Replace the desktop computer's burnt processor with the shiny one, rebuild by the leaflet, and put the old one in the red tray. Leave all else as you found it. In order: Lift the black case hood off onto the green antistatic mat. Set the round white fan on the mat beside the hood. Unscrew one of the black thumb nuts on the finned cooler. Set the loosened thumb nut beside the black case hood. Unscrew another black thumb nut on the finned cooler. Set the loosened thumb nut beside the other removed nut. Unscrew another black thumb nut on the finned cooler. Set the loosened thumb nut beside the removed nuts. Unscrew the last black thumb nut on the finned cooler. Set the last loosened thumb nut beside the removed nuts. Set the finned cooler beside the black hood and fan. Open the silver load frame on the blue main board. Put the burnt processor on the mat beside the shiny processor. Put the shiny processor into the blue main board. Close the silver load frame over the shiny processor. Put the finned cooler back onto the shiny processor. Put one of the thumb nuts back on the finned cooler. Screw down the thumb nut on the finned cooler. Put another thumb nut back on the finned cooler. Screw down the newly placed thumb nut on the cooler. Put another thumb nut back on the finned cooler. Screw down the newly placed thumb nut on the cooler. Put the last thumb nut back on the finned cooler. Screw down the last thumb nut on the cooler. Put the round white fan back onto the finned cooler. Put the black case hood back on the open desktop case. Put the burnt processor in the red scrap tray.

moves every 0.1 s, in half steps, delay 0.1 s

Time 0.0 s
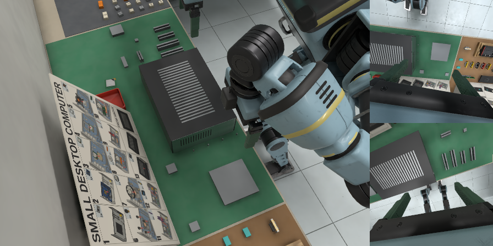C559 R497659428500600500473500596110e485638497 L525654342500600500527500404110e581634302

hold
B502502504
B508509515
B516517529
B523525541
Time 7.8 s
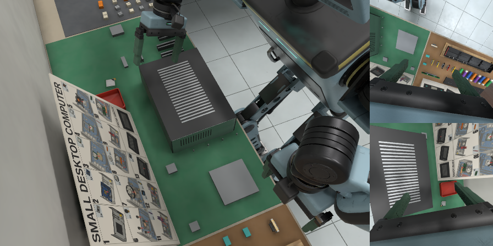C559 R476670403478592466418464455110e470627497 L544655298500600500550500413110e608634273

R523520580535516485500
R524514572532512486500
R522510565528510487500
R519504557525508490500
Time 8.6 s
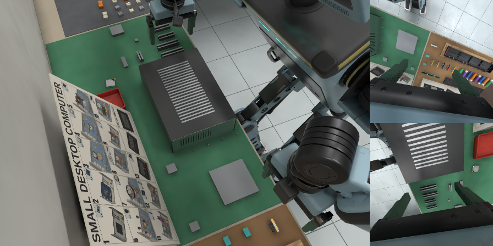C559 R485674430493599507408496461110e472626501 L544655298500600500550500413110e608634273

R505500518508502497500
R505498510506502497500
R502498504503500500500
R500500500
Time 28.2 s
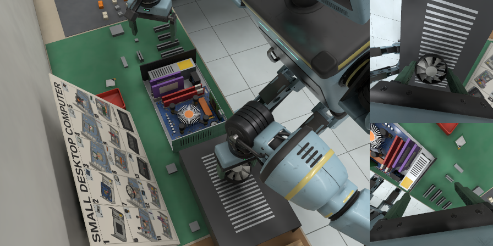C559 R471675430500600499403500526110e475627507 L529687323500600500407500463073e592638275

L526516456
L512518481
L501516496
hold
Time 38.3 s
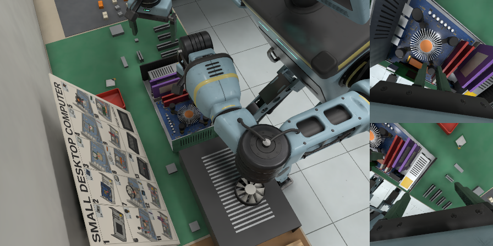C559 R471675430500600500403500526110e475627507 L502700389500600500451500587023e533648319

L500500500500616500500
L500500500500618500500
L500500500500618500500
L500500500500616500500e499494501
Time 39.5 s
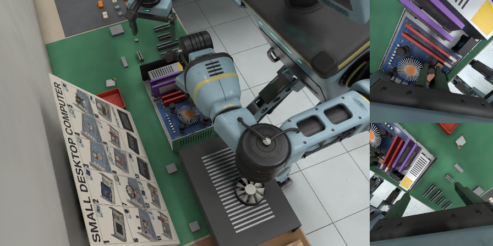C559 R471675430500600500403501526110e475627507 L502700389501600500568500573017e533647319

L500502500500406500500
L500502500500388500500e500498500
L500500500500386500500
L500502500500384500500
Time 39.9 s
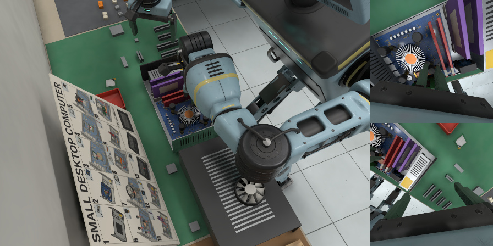C559 R471675430500600500403501526110e475627507 L502700389501600500499500600017e533647319

L500502500500386500500e500500500
L500502500500384500500
L500502500500384500500
L500502500500384500500
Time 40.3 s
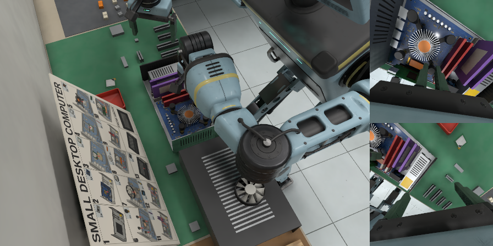C559 R471675430500600500403501526110e475627507 L502700389500600501424500565017e533647319

L500502500500382500500e500498500
L499502499500380500500
L499502499500382500500
L500502500500384500500
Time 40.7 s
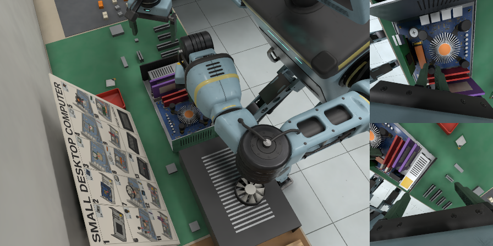C559 R471675430500600500403500526110e475627507 L502700389500600501401500483017e533648319

L500502500500386500500e500498500
L500502500500386500500
L500502500500384500500
L500504500500384500500e500502500
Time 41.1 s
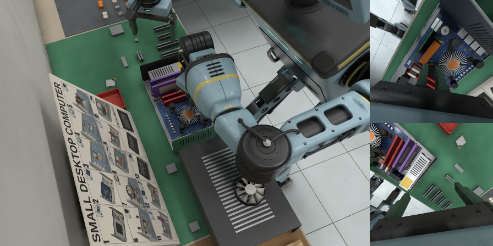C559 R471675430500600500403500526110e475627507 L502700389499600500448500415017e533648319

L500504500500384500500
L500504500500382500500
L500504500500382500500e500502500
L500504500500384500500
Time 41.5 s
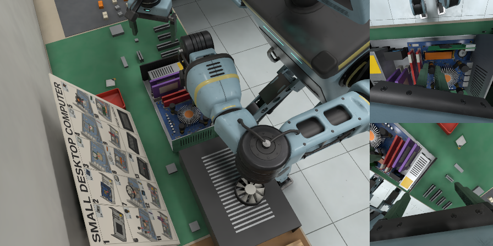C559 R471675430500600500403501526110e475627507 L502700389500600500531500405017e533648319

L500504500500382500500
L500502500501380499500e500504500
L500502500500378500500
L500502500500394500500
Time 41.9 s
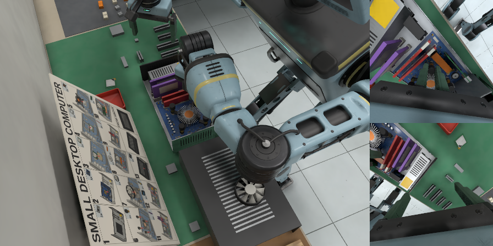C559 R471675430500600500403501526110e475627507 L502700389500600500593500464017e533648319

L500502500500438500500
hold
hold
L500502500500510500514
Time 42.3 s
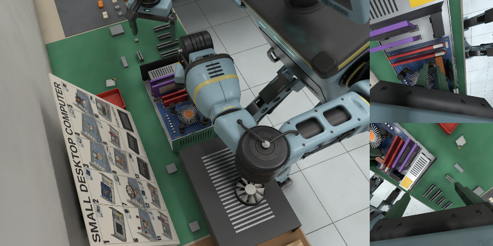C559 R471675430500600500403500526110e475627507 L502700389500600500600500490017e533649319

L500502500500526500506
L500500500500560500500e500494500
L500498500500594500500
L500500500500612500500
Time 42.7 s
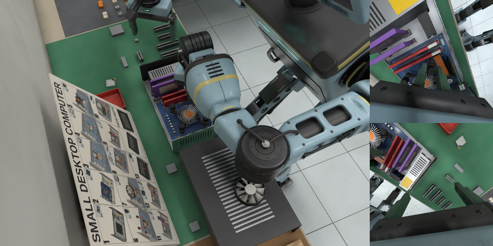C559 R471675430500600500403500526110e475627507 L502700389500600499587500451023e533648319

L500502500500616500500e500498500
L499500499500616500500
L499498499500616500500
L500500500500616500500e500496500
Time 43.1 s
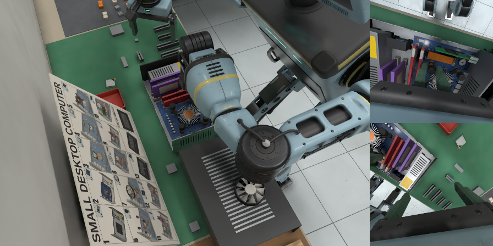C559 R471675430500600500403501526110e475627507 L502700389500600500520500402023e533648319

L500500500500614500500
L500500500500614500500
L501500501500614500500
L501500501500614500500e500496500
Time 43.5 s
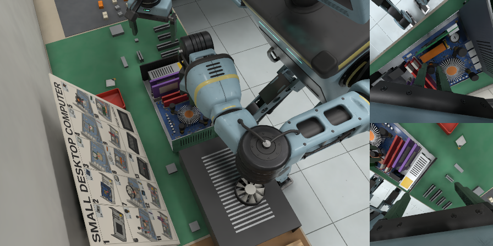C559 R471675430500600500403501526110e475627507 L502700389499600500448500415023e533648319

L500500500500614500500
L499500499500616500500
L499500499500614500500e500496500
L500500500500614500500
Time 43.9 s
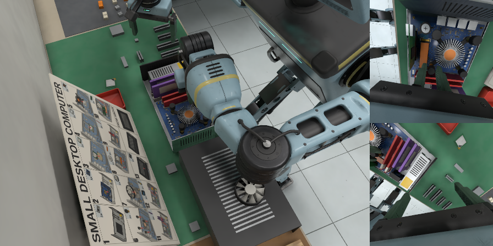C559 R471675430500600500403501526110e475627507 L502700389500600501400500493023e534648318

L500500500499614501500
L500500500499614501500
L500500500500616500500e500496500
L500502500500616500500
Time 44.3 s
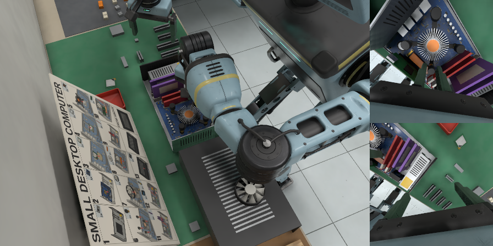C559 R471675430500600500403501526110e475627507 L502700389500600500429500571023e533647319

L500500500500614500500
L500500500500614500500
L499500501500614500500e499496501
L500500500500616500500
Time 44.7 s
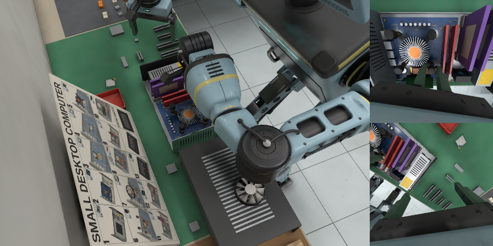C559 R471675430500600500403501526110e475627507 L502700389500600500506500600023e533647319

L500500500500614500500
L500500500500610500500e500496500
L500500500500578500500
L500500500500532500500
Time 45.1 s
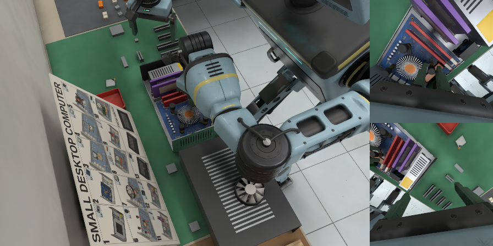C559 R471675430500600500403500526110e475627507 L502700389500600500572500569023e533647319

hold
hold
L500500500500490500490
L500500500500474500500
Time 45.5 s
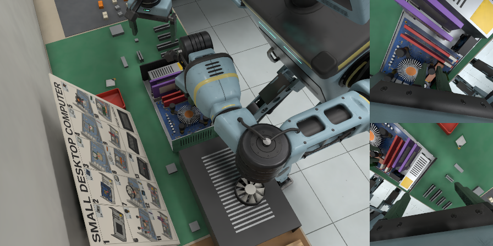C559 R471675430500600500403501526110e475627507 L502700389500600500572500569018e533647319

L500500500500440500500
L500500500500406500500
L500500500500388500500e500498500
L500500500500384500500
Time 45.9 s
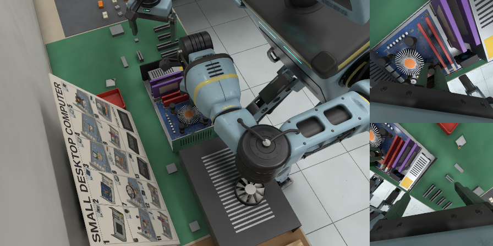C559 R471675430500600500403501526110e475627507 L502700389500600500520500598017e533647319

L500500500500384500500
L500498500500386500500e500498500
L500498500500384500500
L500498500500386500500
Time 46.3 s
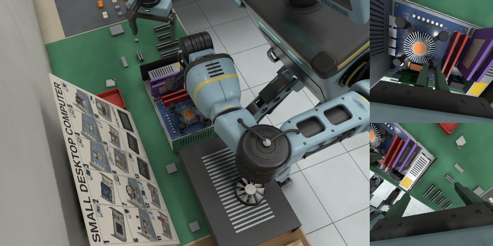C559 R471675430500600500403501526110e475627507 L502700389500600500448500585017e533647319

L500498500500386500500
L500498500500386500500e500496500
L500498500500386500500
L499498501500386500500
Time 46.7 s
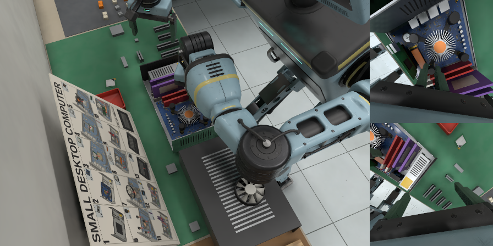C559 R471675430500600500403501526110e475627507 L502700389500600500400500507017e533648319

L500498500500386500500e500498500
L500498500500386500500
L500498500500384500500
L500498500500384500500e500498500
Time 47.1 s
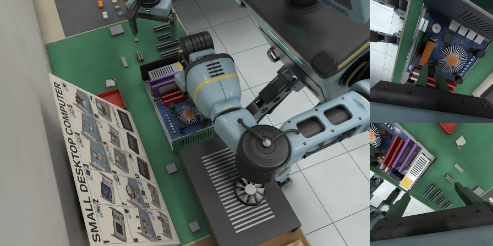C559 R471675430500600500403501526110e475627507 L502700389500600500429500429017e533648319

L500498500500384500500
L500498500500382500500
L500498500500382500500e500500500
L500498500500384500500
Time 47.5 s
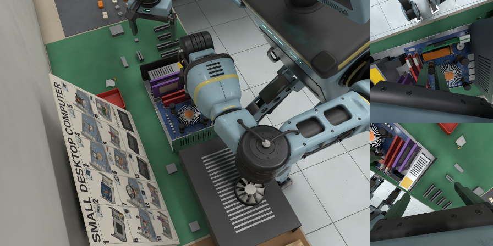C559 R471675430500600500403501526110e475627507 L502700389500600500508500400017e533648319

L500498500500384500500
L500498500500386500500e500498500
L500498500500384500500
L500498500500384500500
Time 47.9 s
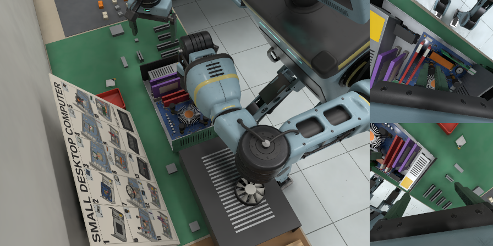C559 R471675430500600500403501526110e475627507 L502700389500600500580500441017e533648319

L500498500500390500500e500498500
L500498500500428500500
L500498500500472500500
hold
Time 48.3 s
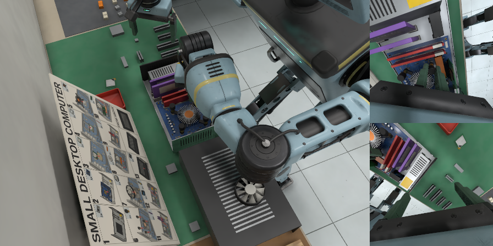C559 R471675430500600500403501526110e475627507 L502700389500600500599500490017e533648319

hold
L500498500500500500500
L500498500500500500515
L500498500500508500506
L500498500500522500500
L500500500500556500500
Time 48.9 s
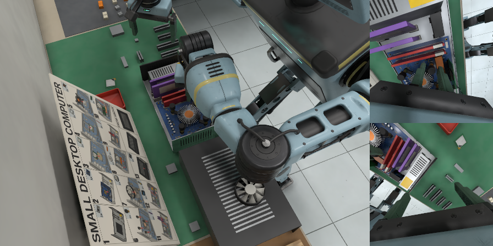C559 R471675430500600500403501526110e475627507 L502700389500600500599500488029e533648319

L500500500500592500500
L500500500500612500500
L501500499500618500500e500494500
L501502499500618500500
